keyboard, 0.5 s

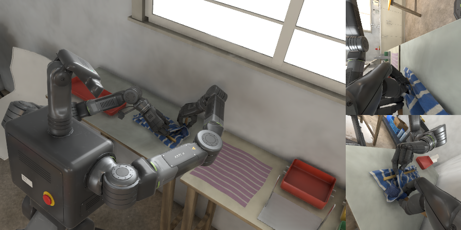R 128 939 1053, 2 99 10, -98 0 17, 3, tips 16 43 122, 27 61 127, 8 60 127, -10 42 56, -22 41 51. L 33 941 1008, 63 74 24, -36 0 93, 0, tips 14 -39 125, 25 -49 125, 6 -51 127, -10 -43 56, -22 -41 51. Base. Camera 1757, 4 64 77, 100 -7 0

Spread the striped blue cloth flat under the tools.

R> x3 L> a8 f1 s2
